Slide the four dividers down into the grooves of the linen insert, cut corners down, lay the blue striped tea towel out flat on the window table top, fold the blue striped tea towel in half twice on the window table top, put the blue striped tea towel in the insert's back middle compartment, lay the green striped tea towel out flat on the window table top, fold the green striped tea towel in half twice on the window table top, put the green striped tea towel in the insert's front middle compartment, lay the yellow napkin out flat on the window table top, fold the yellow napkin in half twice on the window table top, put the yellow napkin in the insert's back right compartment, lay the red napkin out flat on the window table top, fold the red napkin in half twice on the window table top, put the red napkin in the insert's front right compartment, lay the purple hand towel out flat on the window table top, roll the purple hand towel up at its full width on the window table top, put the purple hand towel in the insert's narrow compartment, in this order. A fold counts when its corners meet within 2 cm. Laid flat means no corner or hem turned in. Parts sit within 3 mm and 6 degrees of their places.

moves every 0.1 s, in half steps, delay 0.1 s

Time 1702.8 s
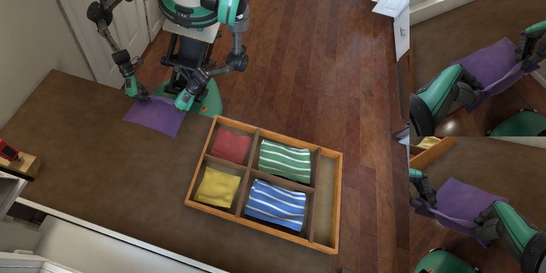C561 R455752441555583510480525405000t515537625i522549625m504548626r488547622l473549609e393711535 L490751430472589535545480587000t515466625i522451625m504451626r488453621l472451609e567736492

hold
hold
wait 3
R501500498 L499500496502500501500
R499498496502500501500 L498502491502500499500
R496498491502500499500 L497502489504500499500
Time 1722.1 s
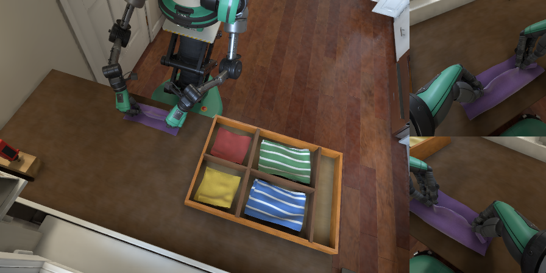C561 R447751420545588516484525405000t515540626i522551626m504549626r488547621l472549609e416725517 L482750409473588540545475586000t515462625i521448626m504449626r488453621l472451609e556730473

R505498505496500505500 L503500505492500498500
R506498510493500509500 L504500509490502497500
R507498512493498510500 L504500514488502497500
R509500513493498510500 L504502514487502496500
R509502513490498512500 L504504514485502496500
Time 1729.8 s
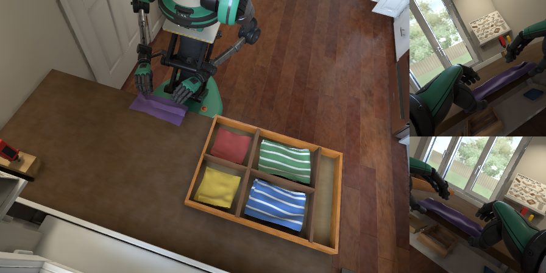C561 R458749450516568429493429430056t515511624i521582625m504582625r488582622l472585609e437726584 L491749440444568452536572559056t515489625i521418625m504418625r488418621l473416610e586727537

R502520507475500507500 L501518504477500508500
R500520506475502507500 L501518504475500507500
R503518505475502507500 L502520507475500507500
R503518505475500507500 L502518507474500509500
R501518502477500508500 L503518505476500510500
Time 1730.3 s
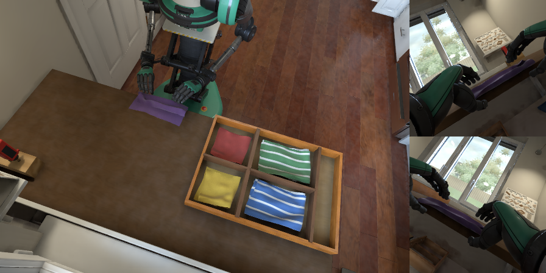C561 R458754452511551415498414448056t515511624i521582625m504582625r488582622l472585609e453727585 L491753441440552439531585542056t515489625i521418625m504418625r488418621l473416610e581727541

R497516495479500507500e509514476 L500516494479500507500
R496512484484500506500e494518471 L495512482484500506500
R491504473491500504500e479518471 L491504473491500504500
R490496468e474516474 L490496468
R492484477 L492484477
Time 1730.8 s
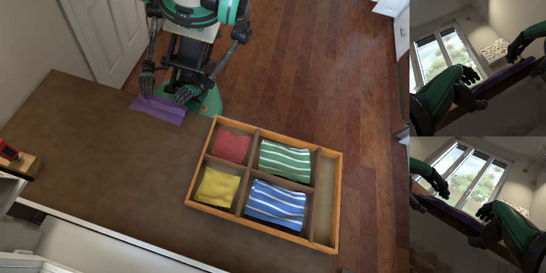C561 R457756449509537408503407463056t515511624i521582625m504582625r488582622l472585609e455730579 L491756438437537431525593527056t515489625i521418625m504418625r488418621l473416610e575731537

R497478489500500500500 L496480491
R499478498 L498478499
R500484500 L500484500
hold
hold
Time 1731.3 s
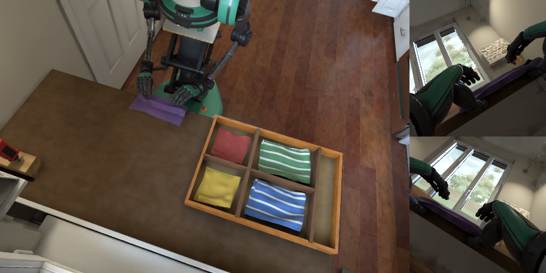C561 R456752446509537407503407463056t515511624i521582625m504582625r488582622l472585609e452731578 L490752435437537431525593527056t515489625i521418625m504418625r488418621l473416610e576731536

R499500502 L500500500
hold
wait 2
R500504500t500506500i500495500m500495500r500495500l500496500 L499504502t500493500i500505500m500505500r500505500l500503500
R499508502 L501508502
R497510503500498500500t500505500i500495500m500495500r500495500l500496500 L503510503t500494500i500505500m500505500r500505500l500503500
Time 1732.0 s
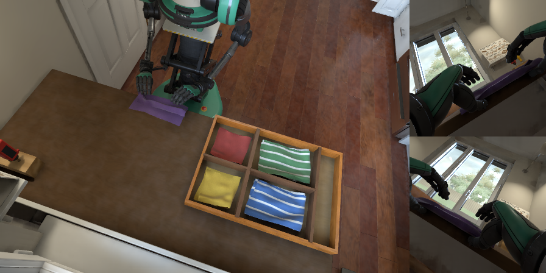C561 R456752446509537407503407463054t515512624i521581625m504581625r488581622l472583610e452731578 L490752435437537431525593527053t515487625i521419625m504419625r488419621l473416610e576731536

R497510503t500504500i500495500m500495500r500495500l500496500 L503508503498500499500t500495500i500505500m500505500r500505500l500503500
R497510503t500504500i500495500m500495500r500495500 L501508502i500505500m500505500r500505500l500503500
R499510504i500495500m500495500r500495500l500496500 L499510502t500496500i500505500m500505500r500505500l500503500
Rt500504500i500496500m500495500r500495500l500496500 L499506502t500496500i500505500m500505500r500505500l500503500
Ri500496500m500495500r500495500l500496500 Lt500496500i500505500m500505500r500505500l500503500
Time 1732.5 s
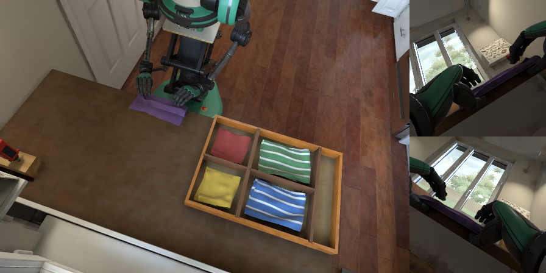C561 R456755447510537407503407463038t515520624i521572625m504572625r488573622l472577610e451731578 L490754436437537431525593526036t515479625i521428625m504428625r488427622l473422610e575731536

Rt500504500i500496500m500495500r500495500l500496500 Lt500495500i500505500m500505500r500505500l500503500
Rt500504500i500496500m500495500r500495500l500495500 Lt500495500i500505500m500505500r500505500l500503500
Rt500504500i500496500m500495500r500495500l500495500 Lt500495500i500505500m500505500r500505500l500503500
Rt500504500i500496500m500495500r500495500l500494500 Lt500495500i500505500m500505500r500505500l500503500
Rt500504500i500496500m500495500r500495500l500494500 Lt500495500i500505500m500505500r500505500l500504500
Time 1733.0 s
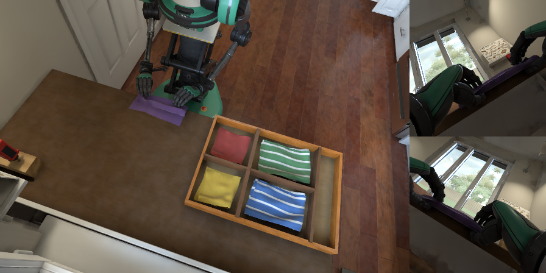C561 R456755447509537408503407463025t515525624i521566625m504564625r488565622l472569610e451731578 L490755436437537431525593526021t515473625i521436625m504436625r488435622l473426610e575731536

Rt499504500i500496500m500495500r500494500l500494500 Lt499494500i500505500m500506500r500505500l499504500
Rt499505500i500496500m500495500r500494500l500494500 Lt499493499i500505500m500506500r500505500l500504500
Rt499505500i500495500m500495500r500494500l500494500 Lt499492499i500506500m500506500r500505500l500505500
Rt499506500i500495500m500495500r500494500l501494500 Lt499491499i500506500m500506500r500505500l500506500
Rt499507500i500495500m500495500r500494500l501494500 Li500506500m500506500r500505500l500506500
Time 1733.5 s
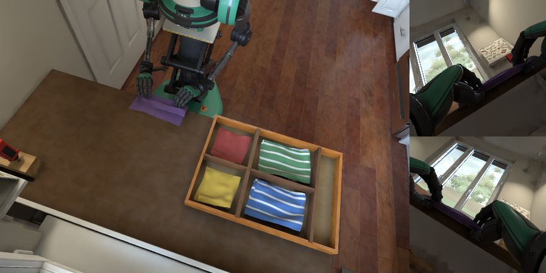C561 R456755447509537408503407463014t516529625i521560625m504556625r488556622l472560610e451731578 L490755436437537431525593527009t516468625i521444626m504445626r488443622l473433610e575731536

Rt499509499i500495500m500495500r500494500l500494500 L499498498500500500500t499491499i500506499m500506500r500505500l500506500
Rt500510499i500495500m500494500r500495499l500494499 Lt499490498i500506498m500505499r500505500l500506500
Rt499511499i500494500l500495499 Lt499489499r500505500l500506500
Rt499512498i500493499m500496499 L499500496t499488498l500506500
Rt499514498i500493498 Lt500489497i499502499m501503499l500508499
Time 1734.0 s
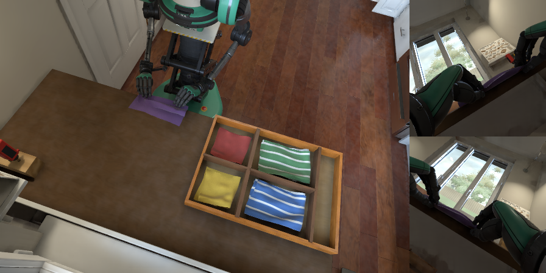C561 R456755447509537408503407463005t516531626i521553626m504549626r487549622l472550609e451731578 L490755437437537431526593527000t516466626i522450625m504451626r488451622l473443610e575731536

Rt499514498 Lt500485495i499506498m501504498
Rt499512497i500498499 Lt501481493i498508497m501505497
Rt500517495i499495498m501496498
Rt500521493i499493497m501495497
Rt500523493i499493497
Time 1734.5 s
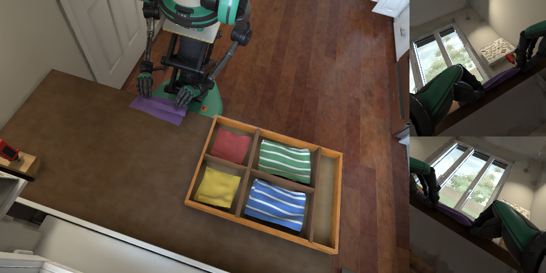C561 R456755447510537408503407463001t516532627i521548625m503549626r487548622l472549609e451731578 L490755437437537431526593527000t516465626i521451625m504452625r488453622l472451609e575731536

hold
R499500496499500502500m501495498
hold
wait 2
R499498496501500498500m500495497 L499498496502500499500
R500496494505500497500 L499496496505500497500
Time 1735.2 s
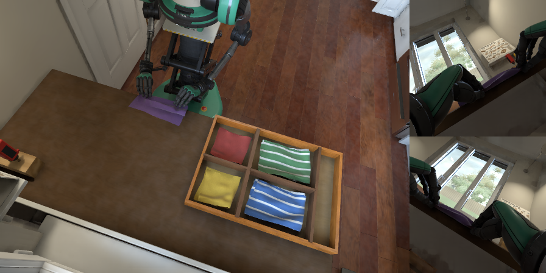C561 R456755447509537408504407463001t516532627i521547625m505548626r487548622l472549609e451731578 L490755437437537431526593527000t516465626i520451625m504452625r488453622l473451609e575731536

R500492494509500498500 L499492496507498496500t501480494
R502490494511500497500 L499490496511498497500
R500488494514500496500 L499488496516500496500
R499486496516500494500 L501486496518500495500
R499484496518500495500 L499486496519500493500t501482494
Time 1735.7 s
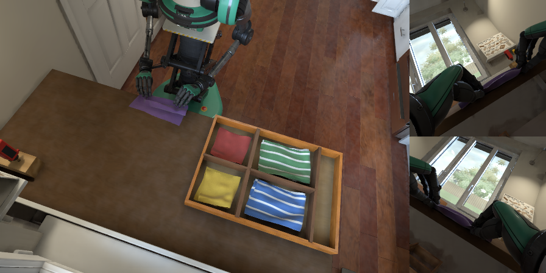C561 R456753447511546412501411454001t516532627i521547624m504548626r487548622l472549609e449730580 L490753436439546436529589537000t515464626i520450625m504452625r488453622l473451609e577730537

R499486496518500495500r500499500 L499488496519500493500t500486496i500506498m500504499
R498488493519500493500t500520494i499495498m500495498 L497488495518500495500t500488496i500505498m500503499
R498488493521500493500t500517496i500497499m500496498 L498488493520500495500
R498488491520500495500t500516496 L496490491521500493500
R496490491518500495500 L498490491519500493500t500488497
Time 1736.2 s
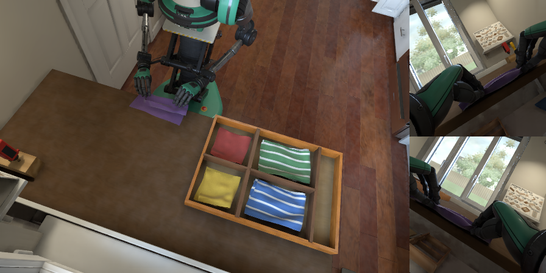C561 R456751445514560421496421439001t516533627i521548625m504549626r487547622l472549609e442729581 L490750435442560445533579551000t515464626i521450625m504452626r488453622l473451609e582729535

R496490493519500493500 L498490491519498493500
R498490493521500493500 L498488491519500493500
R498488491521500493500 L498488491519500493500
R497488489518500495500 L498490491521500493500
R497490489518500495500 L497492489520500495500
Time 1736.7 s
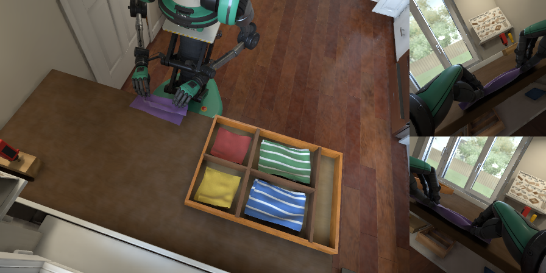C561 R455749444518572433492433426001t516533627i522549625m504549626r487547622l473549609e432729577 L489748433447572456538567564000t516464626i521449626m504452626r488453622l473451609e585730529

R497492489521500493500 L495490488518500495500
R495492488521500493500 L495492488519500493500
R495492488518500495500t500516495 L493492488521500493500
R497492489518500495500t500516496 L496492486521500493500e500506454
R498492487521500493500 L496492486519500493500e499506454
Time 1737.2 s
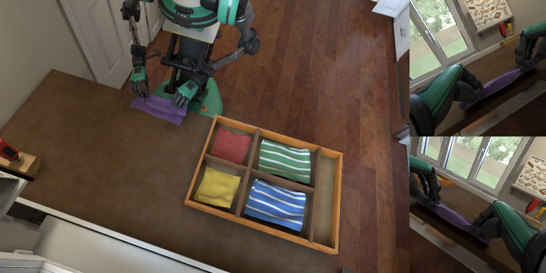C561 R454747441522581446489447416001t516533627i522549625m504549626r487547622l473549609e423729570 L488747430450582470541552575000t516464626i521449626m504452626r488453622l473451609e585732520

R496492486521500493500 L498492487519500493500
R494494486521500493500 L496494486519500493500
R493494488518500495500 L496494486518500495500
R494494486518500495500 L496496486520500495500
R496494486521500493500 L496496486521500493500
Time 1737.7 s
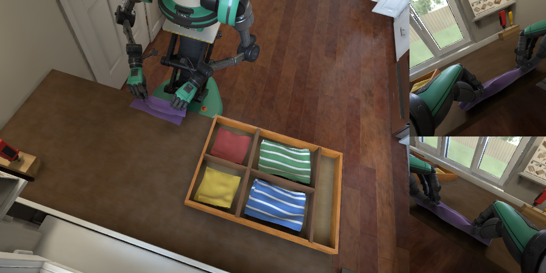C561 R453746438526588461486463408001t516533627i522549625m504549626r487547622l473549609e417729560 L487746427455588484543537582000t516464626i521449626m504452626r488453622l473451609e583734509

R496494484521500493500 L494496484519500493500
R494498484519500493500 L495498482519500493500
R494500484519500493500 L495500482521500493500
R495500482520500495500 L497500482521500493500
R495500482520500495500 L497502482518500495500
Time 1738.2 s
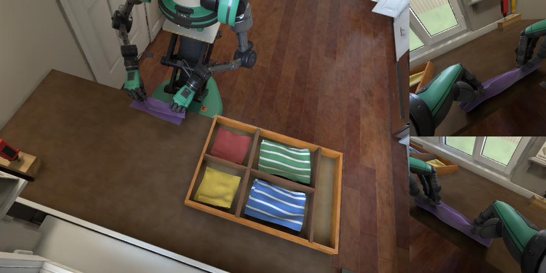C561 R452746435532592477484481403001t516533627i522549625m504549626r487547622l473549609e414730549 L486746423461592501545518587000t516464626i521449626m504452626r488453622l473451609e578734498

R495502482519500493500 L495502482518500495500
R495502482519500493500 L495502482519500493500
R493502481518500495500 L495502482519500493500
R493504481520500495500 L495502482521500493500
R495506482521500493500 L494504484521500493500
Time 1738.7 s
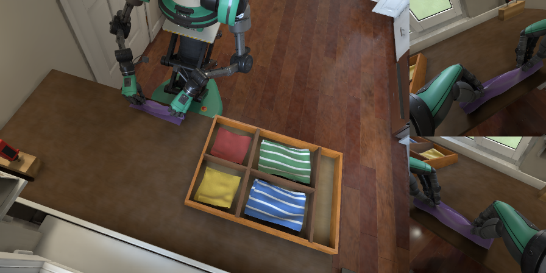C561 R451747431537593493484499401001t516533627i522549625m504549626r487547622l473549609e413729537 L485747419466593516545501589000t516464626i521449626m504452626r488453622l473451609e572734488

R495508482519500493500 L494508484519500493500
R494510484518500495500 L494510484518500495500
R494510484518500495500 L495510482518500495500
R494510484518502495500 L497510482516500494500
R496510486516502496500 L496508486514500494500
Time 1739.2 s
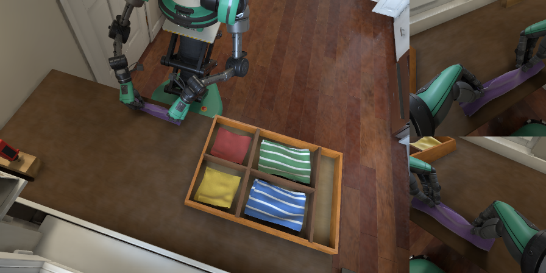C561 R450750427542590509484517403001t516533627i522549625m504549626r487547622l473549609e414727527 L484749415471590532545483588000t516464626i521449626m504452626r488453622l473451609e566732479

R497506489511500497500 L496506491512500495500
R498502493507500498500 L498504493507500498500
R499500496 L499502496504500499500
hold
R500500500500500500500
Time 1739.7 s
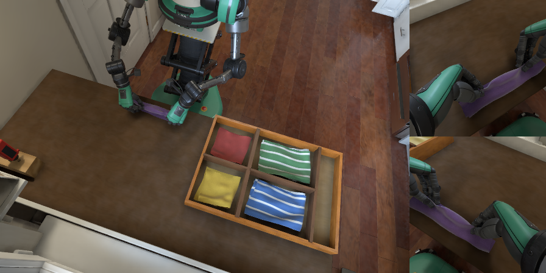C561 R449751425544588516484525404001t516533627i522549625m504549626r487547622l473549609e415726521 L483750414474588540545475586000t516464626i521449626m504452626r488453622l473451609e562730474

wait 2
Rt499511497i499500500m500501499r500504501l499504501 L500498500498500501500t500493498i500501500m500498500r499495501l499496501
R500498500498500501500t499497498i500514502m500511500r499518502l497515503 L498498499496500501500t499507499i501487502m500489500r499486501l497486503
R499496502493500502500t499484498i500525501m500526500r499526501l499528501 L498498499493500502500t499520499i500476500m500473500r498472500l499474501
R499496502491500502500t499479498i500526499m501526499r500525499l501527499 L498496501493500502500t499523499i500475498m500473499r499470500l501475499
R498494501491500502500r501514498 L499494502491500504500i500483497m500483499r501483499
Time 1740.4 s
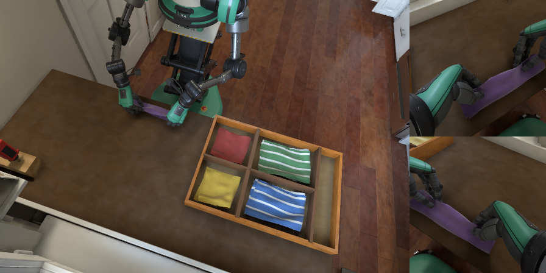C561 R449751425544589514484523404016t515530625i522561628m503562626r486564623l470565611e415726522 L483750413473589537545477586017t515470625i521438628m504439626r486438623l470436611e562730475

R498494501491500502500i500509498r501508499l502507499 L500494500491500504500m500493499r502494499l501492499
R499496504493500504500t500498500m500502500 L500496500491500504500
R499496504493500504500 L500494500491500504500m500499500
R499494502493500502500 L500494500493500502500
R499494502494500500500 L500496500496500501500
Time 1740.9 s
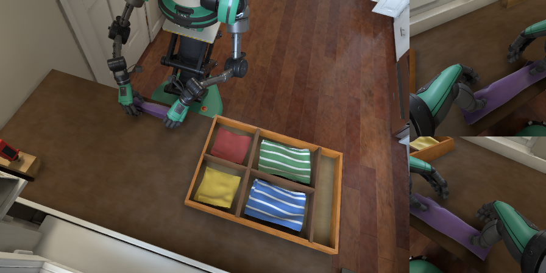C561 R449749425541591507483515403050t515514624i521579625m504579625r487580622l473582610e414727525 L482749413470591530545486588050t514486624i521421625m504421625r488420622l472418609e564731477

L499498502498500501500
hold
hold
hold
R501496502496500501500t500499500m500501500 L499496502496500501500t501501500i500499500m500499500r500499500l500499500
R501492502491500504500t500494500i500506500m500507500r500506500l500506500 L501492504491500502500t501506500i500493500m500493500r500493500l500493500
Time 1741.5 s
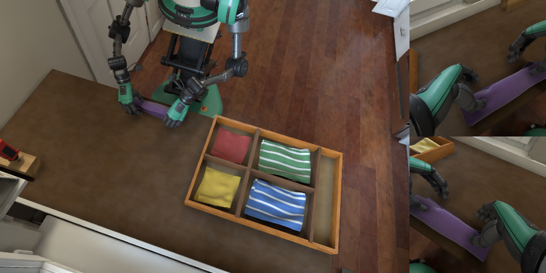C561 R449749425541591505483512402050t515514624i521579625m504579625r487580622l473582610e414727526 L482749413469591528546488588050t514486624i521421625m504421625r488420622l472418609e565731478

R502486507488500505500t500488500i500512500m500512500r500511500l500508499 L502486507486500504500t500512500i500488500m500488500r500488500l500489498
R504484507486500504500t500485500i500515500m500515500r500515500l500510497 L504482507484500506500t500515500i500485500m500485500r500485500l500488496
R504482507484500506500t500489500l500508497 L504480509484500506500
R502482507482500505500l499506498 L502482509484500504500l501497499
R503484505486500504500l499506498 L502486509489500503500
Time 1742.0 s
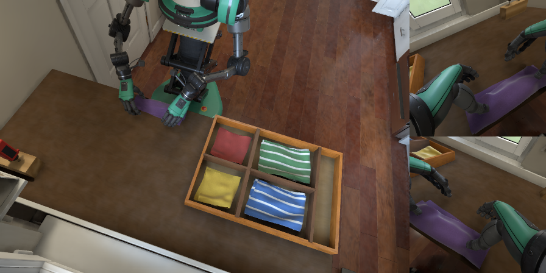C561 R449746426537593495483501401080t515499624i522595625m504595626r487595622l473591608e413728531 L483745414466592517546500589081t515501624i521405625m504405625r488404622l472404606e568733482

R501488504491500504500 L500488506491500504500
R501494502 Ll499499500
hold
hold
hold
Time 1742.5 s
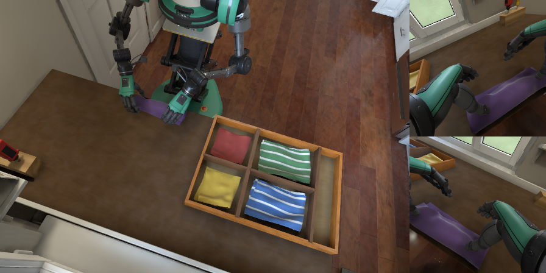C561 R449743427535593488483493402083t515497624i522596625m504596626r487597622l473596607e413729534 L483743415464593511545507589084t515503624i521404625m504404625r488403622l472403606e570733484

R500498500
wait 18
Lt505497501i500497499m500499500
Lt530481501i501486496m500491500r500496499l500499499
Lt553453488i503473489m500474497r499485497l498495498
Lt550430469i504465480m500454485r496466488l494487493
Lt518421455i504470478m501461482r495462480l490477483
